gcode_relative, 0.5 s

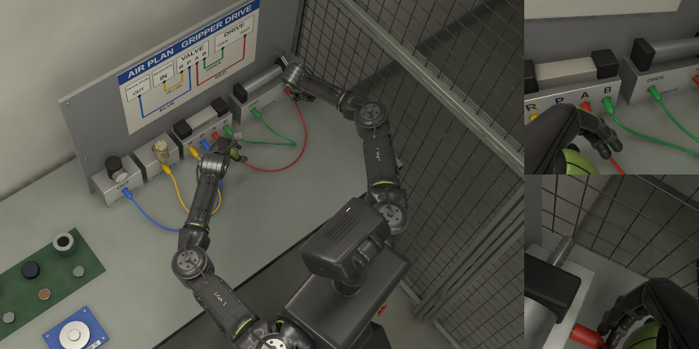R 558 -565 57, 22 14 -97, -31 -93 -20, 5, tips 15 34 125, 24 57 125, 7 51 126, -10 40 66, -21 39 59. L 530 -246 124, -34 -56 -76, -93 30 20, 30, tips 15 -24 124, 24 -69 126, 6 -70 125, -10 -40 66, -21 -39 59. Base. Camera -81 567 1856, 26 -41 -88, -77 -63 6

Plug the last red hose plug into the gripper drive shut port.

T1 G91 G1 X1.5 Y-0.5 Z0.4 A0.0 B0.0 C0.0 S0.0
T1 M100 (thumb) 0.7 8.8 -1.9
T1 M100 (index) -0.3 -4.7 -0.9
T1 M100 (middle) -1.4 -4.5 -1.3
T1 M100 (ring) 0.1 0.1 -5.5
T1 M100 (little) 0.7 1.0 -4.1
T2 G91 G1 X0.0 Y0.0 Z0.0 A0.0 B0.0 C0.0 S30.8
